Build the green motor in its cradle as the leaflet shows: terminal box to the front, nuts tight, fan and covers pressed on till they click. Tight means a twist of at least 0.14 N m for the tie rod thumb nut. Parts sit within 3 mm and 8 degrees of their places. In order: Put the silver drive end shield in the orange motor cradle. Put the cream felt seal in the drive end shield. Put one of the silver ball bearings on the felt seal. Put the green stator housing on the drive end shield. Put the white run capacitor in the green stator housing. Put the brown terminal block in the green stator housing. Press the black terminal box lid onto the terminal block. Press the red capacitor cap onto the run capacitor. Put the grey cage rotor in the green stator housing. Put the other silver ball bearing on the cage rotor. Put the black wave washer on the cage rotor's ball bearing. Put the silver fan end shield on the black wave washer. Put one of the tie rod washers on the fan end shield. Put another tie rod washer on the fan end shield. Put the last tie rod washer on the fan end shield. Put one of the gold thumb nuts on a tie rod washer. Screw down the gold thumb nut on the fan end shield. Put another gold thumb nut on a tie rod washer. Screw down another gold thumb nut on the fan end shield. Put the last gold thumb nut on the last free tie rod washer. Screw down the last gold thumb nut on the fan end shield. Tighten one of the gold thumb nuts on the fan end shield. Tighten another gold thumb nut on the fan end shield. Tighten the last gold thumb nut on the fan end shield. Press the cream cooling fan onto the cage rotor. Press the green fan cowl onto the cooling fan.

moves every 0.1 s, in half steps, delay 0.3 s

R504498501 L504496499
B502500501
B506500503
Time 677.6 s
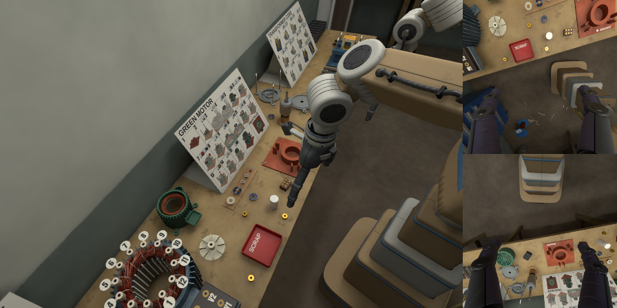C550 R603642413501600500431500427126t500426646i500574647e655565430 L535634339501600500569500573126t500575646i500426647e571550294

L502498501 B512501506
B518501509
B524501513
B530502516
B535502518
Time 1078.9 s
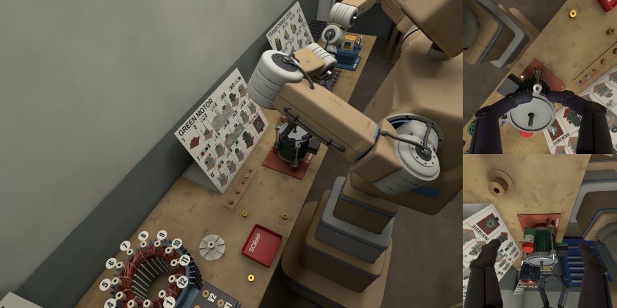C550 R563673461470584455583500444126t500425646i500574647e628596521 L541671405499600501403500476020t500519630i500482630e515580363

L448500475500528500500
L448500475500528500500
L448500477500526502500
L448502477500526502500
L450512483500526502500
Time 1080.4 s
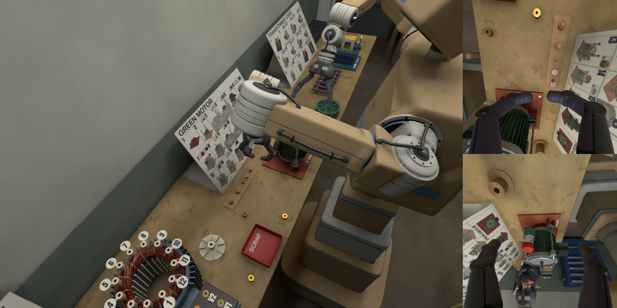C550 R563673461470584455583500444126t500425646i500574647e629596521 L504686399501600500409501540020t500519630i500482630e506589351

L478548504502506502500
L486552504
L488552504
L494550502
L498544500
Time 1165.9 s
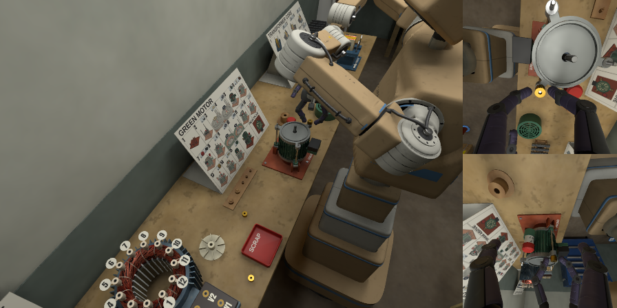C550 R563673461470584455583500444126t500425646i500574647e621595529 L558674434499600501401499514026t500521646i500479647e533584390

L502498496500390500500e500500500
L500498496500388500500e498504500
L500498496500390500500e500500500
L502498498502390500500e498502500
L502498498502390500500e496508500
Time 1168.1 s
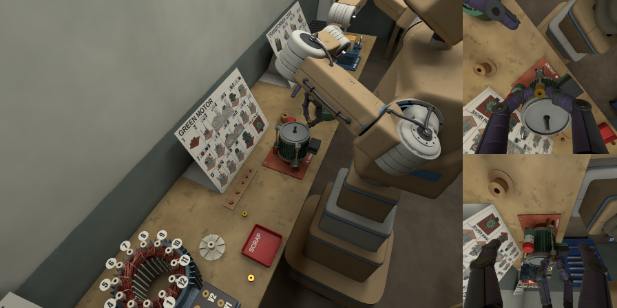C550 R563673461470584455583499444126t500425646i500574647e621595529 L558675434499600499537500407014t500516646i500485647e533585390

hold
Lt500492497
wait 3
L500498496500514500500
L500498496500530500500
L502498496500554500500
L502498496500572500500
L500496496500584500500e508482498
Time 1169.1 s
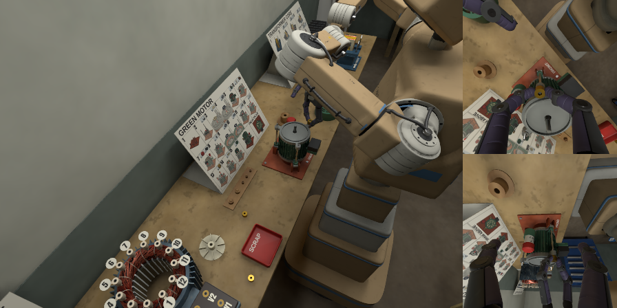C550 R563673461470584455583500444126t500425646i500574647e621595529 L558675434499600499527500404012t500515645i500486646e533584390

L500496496500586500500e510480498
L500496498500586500500e510480500
L500496498500584500500e510484500
L500496498500586500500e510484500
L502496496500584500500e504494500
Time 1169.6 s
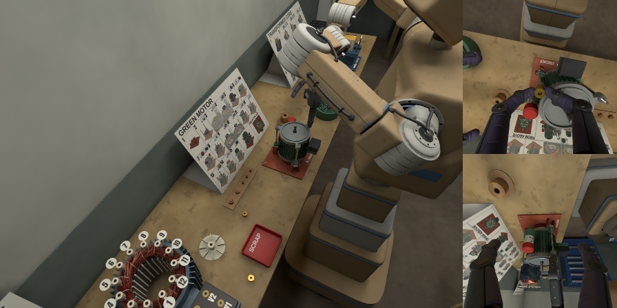C550 R563673461470584455583499444126t500425646i500574647e621595529 L558675433499600500458499409012t500515645i500486646e535580390

L502496498500584500500
L502498498500586500500
L502496498500586500500e498504500
L502496496502584500500e494508498
L500496498502584500500
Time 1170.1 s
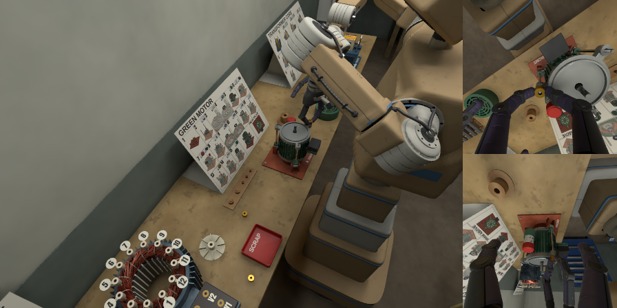C550 R563673461470584455583499444126t500425646i500574647e621595529 L558675434499600500407500464012t500515645i500486646e537577390

L502496498500586500500e500500502
L502496498500586500500e500502504
L502498498500586500500e498504502
L502496496500586502500e500502500
L502496496500586502500
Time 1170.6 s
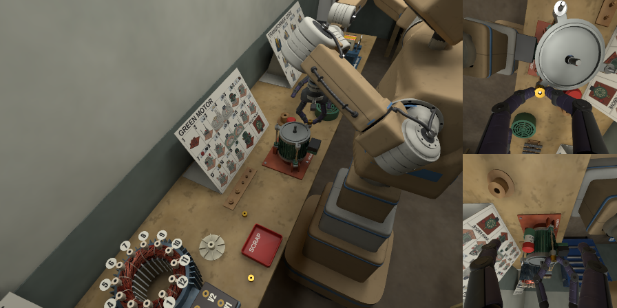C550 R563673461470584455583499444126t500425646i500574647e621595529 L558675434500600501408500538012t500515645i500486646e536578390

L502496496500584500500e500500500
L502496496500584500500e498502500
L502498496500586500500
L502498496500586500500e500502500
L502496496500584500500e498502500
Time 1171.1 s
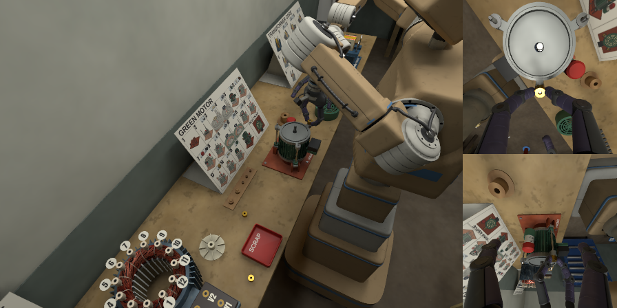C550 R563673461470584455583500444126t500425646i500574647e621595529 L558675434500600500460500592012t500515645i500486646e536578390

L502496498500584500500e496504500
L502496496500586500500e498502500
L502498496500586500500
L502496498500586500500e500500500
L502496498500584500500e498502500
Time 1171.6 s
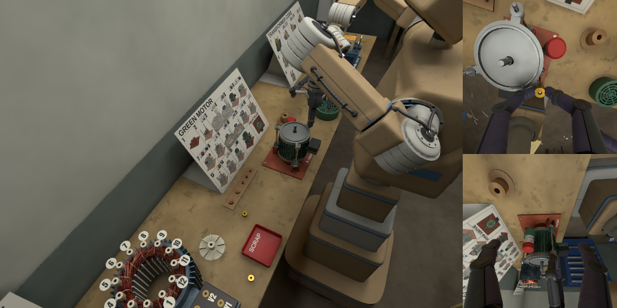C550 R563673461470584455583499444126t500425646i500574647e621595529 L558675434500600500535500594012t500515645i500486646e536578390

L502496498502586500500e498502500
L502496496502586500500e498504500
L502496496500586500500
L502496498500586500500e498506502
L502496498500586500500e500504502
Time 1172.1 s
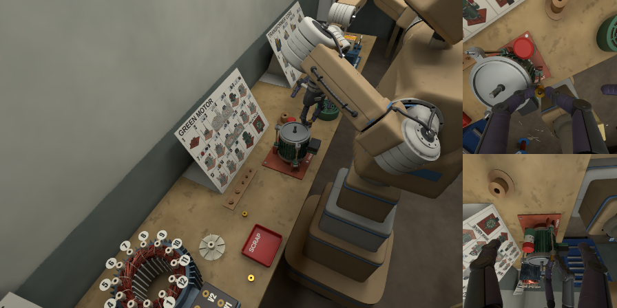C550 R563673461470584455583499444126t500425646i500574647e621595529 L558675434500600500587500550012t500515645i500486646e537578390

L502498498500586500500e502500500
L502496498500586500500e500502502
L502496498500582500500
L502498498500564500500
L502498496500544500500e500502500
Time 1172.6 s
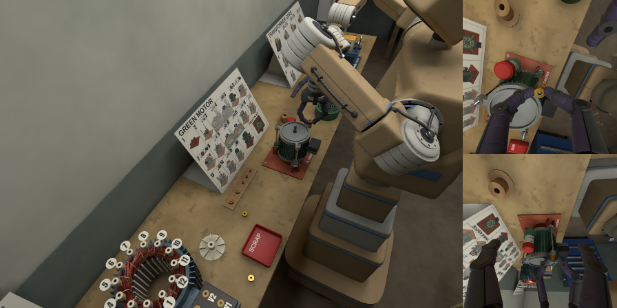C550 R563673461470584455583500444126t500425646i500574647e621595529 L558675434500600499595500468012t500514645i500485646e537578390

L500496496500522500500e494508498
hold
L502498498t500494498i500510497
Lt500497499i500506498
Lt500498499i500505499
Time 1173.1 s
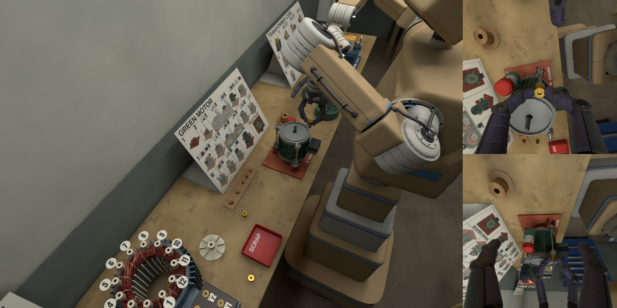C550 R563673461470584455583500444126t500425646i500574647e621595529 L558675434500600499578500438012t500514645i500486646e536578390

Lt500497499i500507498
Li500506498
Lt500499500i500502500
Lt500501500i500499500
Lt500503500i500497500
Lt500504500i500495500
hold
Lt500503500i500497500
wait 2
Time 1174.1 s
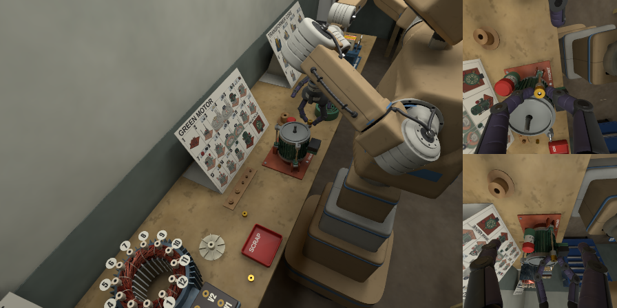C550 R563673461470584455583499444126t500425646i500574647e621595529 L558675434500600499578500438019t500518646i500482647e537579390

Lt500501500
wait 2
L500496496502486500500
L500494496502468500500
L502496496500438500500
L502498496500410500500
L502498496500394500500
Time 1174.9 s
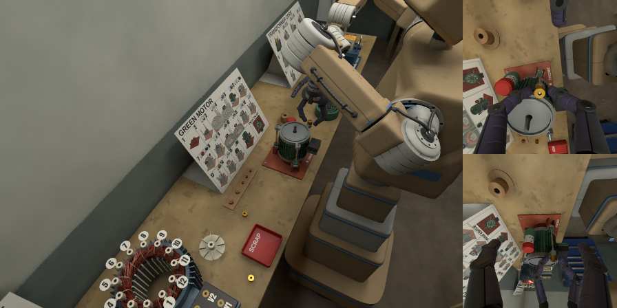C550 R563673461470584455583500444126t500425646i500574647e621595529 L558675434500600500582500443025t500521646i500480647e536579390

L500496498500392500500
L500498496500390500500
L500498496500390500500e496510502
L500498496500390500500i500499500e500502502
L502498496500390500500e500502502
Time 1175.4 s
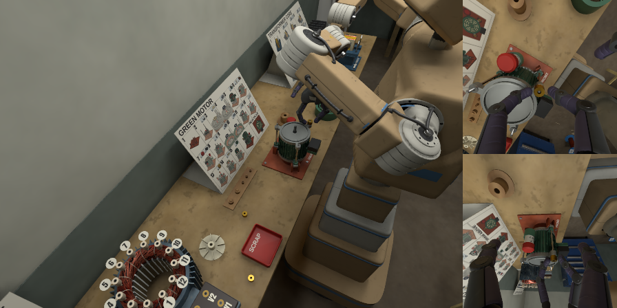C550 R563673461470584455583500444126t500425646i500574647e621595529 L558674434500600500599500514025t500521646i500480647e534583390

L502498496500390500500e502502502
L502498498500388500500e500506502
L502498498500390500500e502500502
L502498498500390500500e500502502
L502498496500390500500e502498500
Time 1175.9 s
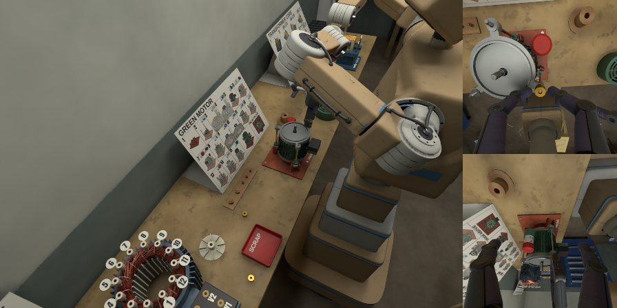C550 R563673461470584455583499444126t500425646i500574647e621595529 L558674434501600500534500594025t500521646i500479646e533585390

L502498498500390500500
L500496498500390500500e502498500
L500496498500392500500e502494500
L500498496500390500500
L502498496500390500500e500500500
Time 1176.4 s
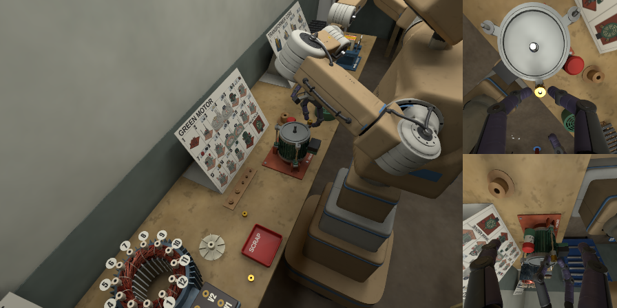C550 R563673461470584455583500444126t500425646i500574647e621595529 L558674434501600501440500580025t500521646i500479646e533585390

L502498496500390500500e500502500
L502498496500390500500e502496500
L500498496500390500500e500502500
L500498496500392500500t500502501e500500500
L500498496500388500500e500502500
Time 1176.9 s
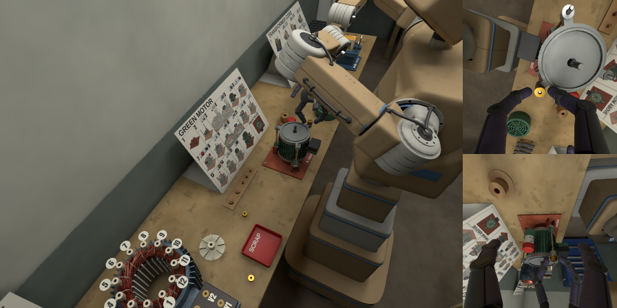C550 R563673461470584455583499444126t500425646i500574647e621595529 L558674434500600501400500494025t500521645i500479646e533584390

L500498498500390500500e498504502
L500500496500388500500t500503501e500502502
L502500496502392500500e498504500
L502500496502390500500t500503501e500500500
L502498498502396500500t500501500e500502500
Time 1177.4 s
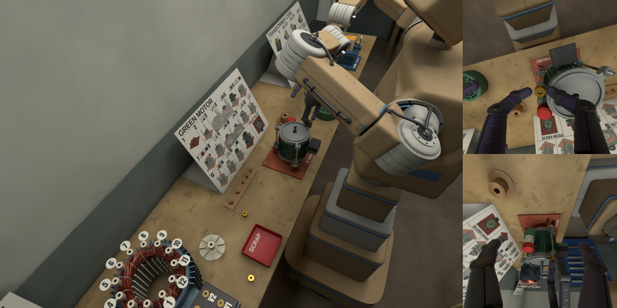C550 R563673461470584455583500444126t500425646i500574647e621595529 L558674434499600500449500414025t500521646i500479646e533584390

L502496498500420500500t500499500
L502496496500450500500
L500498496500476500500
hold
L500500496
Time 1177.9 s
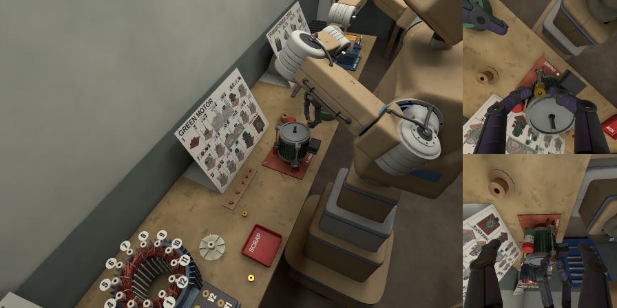C550 R563673461470584455583500444126t500425646i500574647e621595529 L558675434499600500531500405027t500522646i500479646e533585390

hold
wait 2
Lt500494500i500505500
hold
Lt500494500i500505500
Lt500494500i500505500
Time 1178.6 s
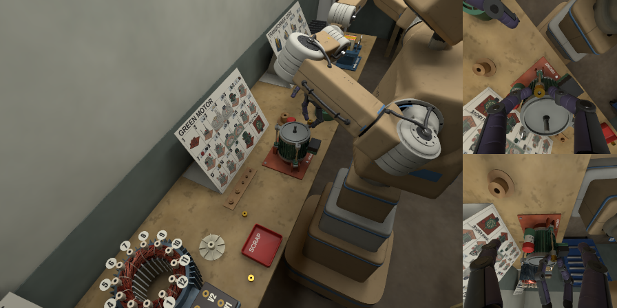C550 R563673461470584455583500444126t500425646i500574647e621595529 L558675433499600500537500407026t500522646i500479646e532586390

Lt500499500i500501500
Lt500496498i500505498
Lt500493497i500510496
Lt500491496i500513495
hold
Lt500491496i500513495
hold
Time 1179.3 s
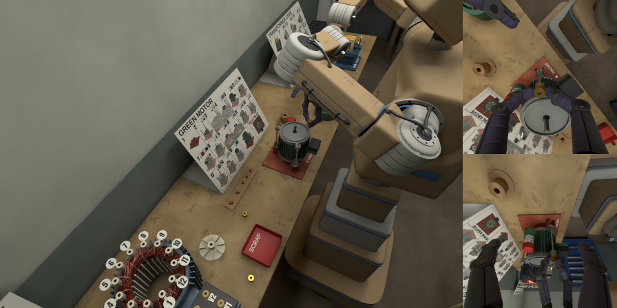C550 R563673461470584455583499444126t500425646i500574647e621595529 L558675433499600500537500407013t500514646i500485646e532586390

hold
L502496498500514500500
L502498498500530500500
L502498498500554500500
L502496498500574500500
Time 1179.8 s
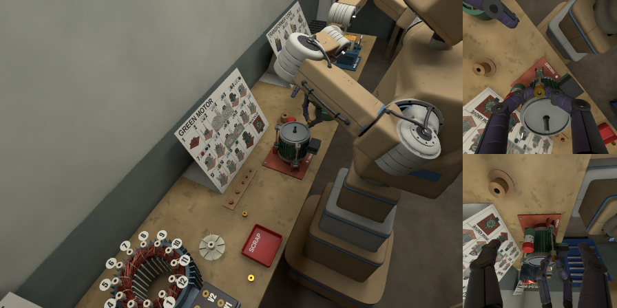C550 R563673461470584455583500444126t500425646i500574647e621595529 L558675433499600500536500407013t500514646i500485646e532586390

L502496498500584500500e508480498
L500496498500584500500e508478498
L500496496500584500500e508482498
L500496498500586500500e508484498
L502496498500586500500e510484500
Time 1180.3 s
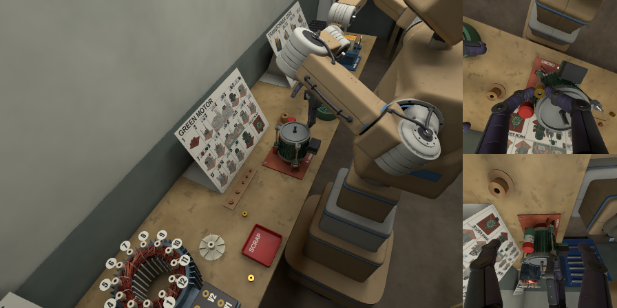C550 R563673461470584455583499444126t500425646i500574647e621595529 L558675433499600500472500404012t500514646i500486646e534582390

L502496498500584500500e510484500
L502496498500584500500e506490500
L502496498500584500500e500500500
L502496498500588500500
L502496498500586500500e498504500
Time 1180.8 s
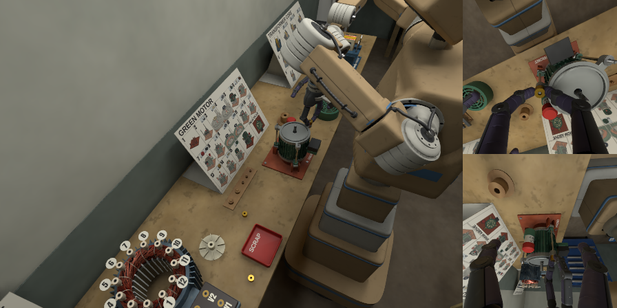C550 R563673461470584455583499444126t500425646i500574647e621595529 L558675433499600500414499449012t500514646i500486646e537578390

L502496498500584500500e498504500
L502496498500586500500
L502496498500586500500e500500500
L502496498502586500500
L502496498502586500500e496506500
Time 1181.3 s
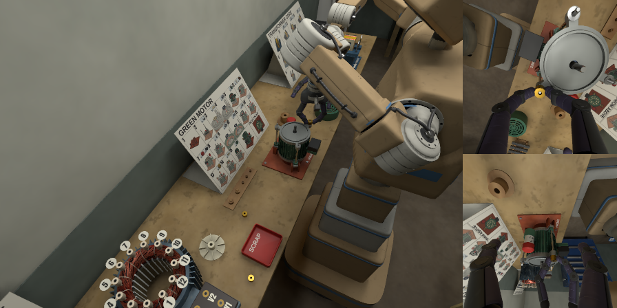C550 R563673461470584455583499444126t500425646i500574647e621595529 L558675434500600500403500524012t500514646i500486646e537578390

L502496496500586500500e498504500
L502498496500584500500e502498502
L502496496500586500500e500500502
L504496496500584502500e500502502
L504498498500584500500e498506500
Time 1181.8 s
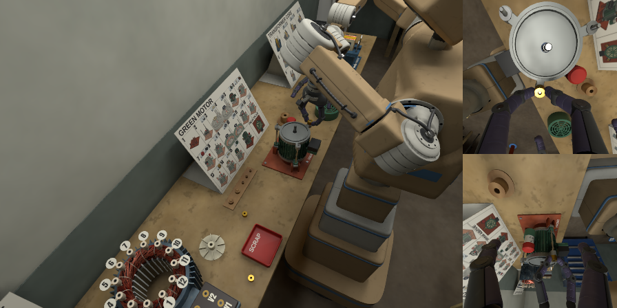C550 R563673461470584455583499444126t500425646i500574647e621595529 L558675434501600501441500581012t500514646i500486646e536579390

L502496496500586500500e500502500
L502496496500586500500e502496500
L502496496500584500500e500500500
L502496496500586500500e498502500
L502496496502584500500e500498498
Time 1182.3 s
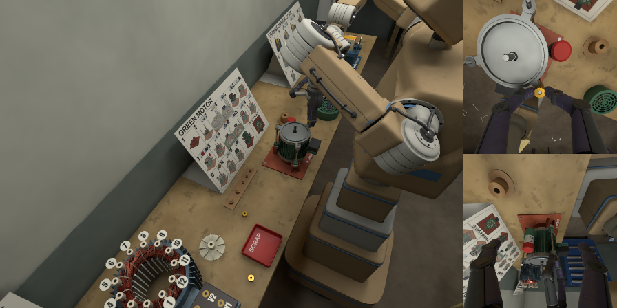C550 R563673461470584455583500444126t500425646i500574647e621595529 L558675434501600500513500599012t500514646i500486646e536579390

L502496496502586500500e498502500
L502496496500584500500e500502500
L502496498500586500500e500504502
L502496498500586500500e500502502
L502496496500584500500e502498500
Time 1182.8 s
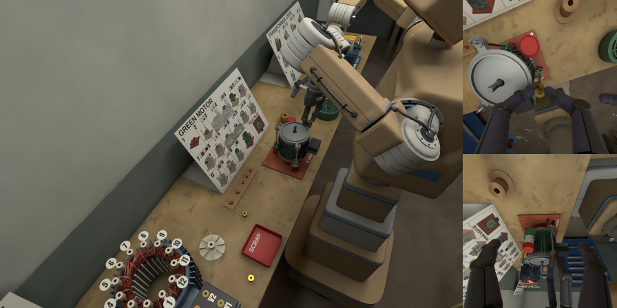C550 R563673461470584455583500444126t500425646i500574647e621595529 L558675434501600500582500557012t500514646i500486646e536578390

L500496496500584500500e500502500
L502496496500586500500e498502500
L502496498500586500500e502496500
L500496496500582500500e504496500
L502496498500564500500e502498500
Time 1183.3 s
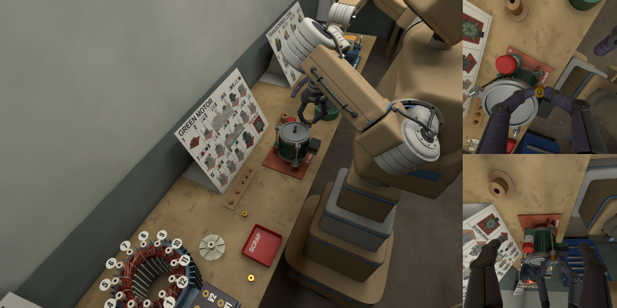C550 R563673461470584455583500444126t500425646i500574647e621595529 L558675434500600499600500491012t500514646i500485646e537578390

L502494498500544500500e498502500
L502494498502522500500e498504500
L502496498502508500500e498504500
hold
hold
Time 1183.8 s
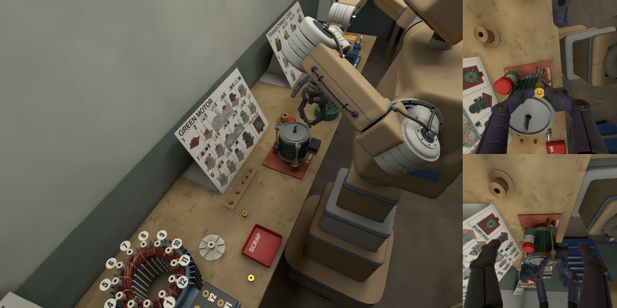C550 R563673461470584455583500444126t500425646i500574647e621595529 L558675434500600499579500439012t500514646i500485646e537578390

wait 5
Lt500495498i500507497
Lt500499500i500502500
Lt500502500i500498500
Lt500504500i500496500
Lt500506500i500494500
Lt500506500i500494500
Li500497500
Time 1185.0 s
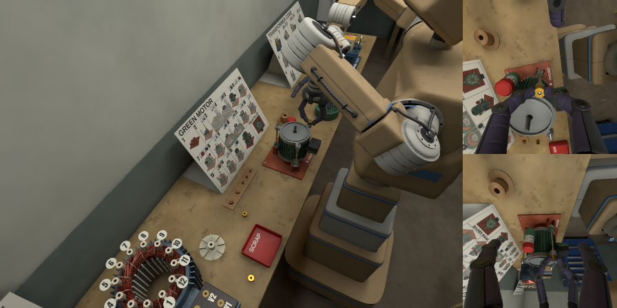C550 R563673461470584455583500444126t500425646i500574647e621595529 L558675434500600500578500438013t500514646i500485646e537578390

Li500498500
hold
hold
L500496496500486500500
L500496496500468500500
L502496496500436500500
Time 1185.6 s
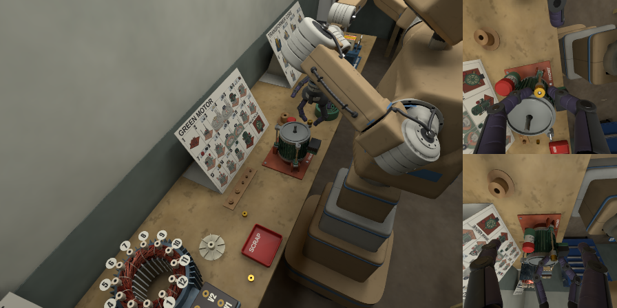C550 R563673461470584455583499444126t500425646i500574647e621595529 L558675434500600500578500438025t500521645i500479646e537578390

L502498496500408500500t500501501
L500498498500394500500
L500498498500392500500
L500498498500390500500
L502498496500390500500e496510502
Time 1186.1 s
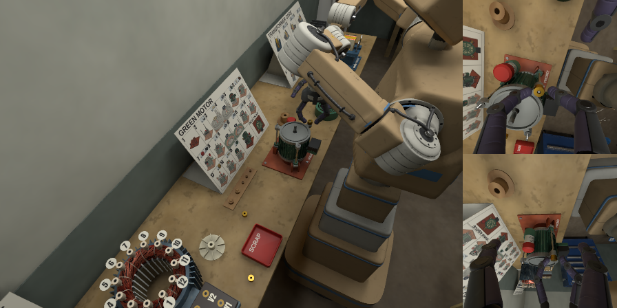C550 R563673461470584455583500444126t500425646i500574647e621595529 L559675434500600500599500484026t500522646i500479646e535580390

L502498496500390500500i500500501e500502502
L502498496500392500500e500504502
L500498498500392500500e500502502
L500498498500392500500e500504502
L502498498500390500500e502498502
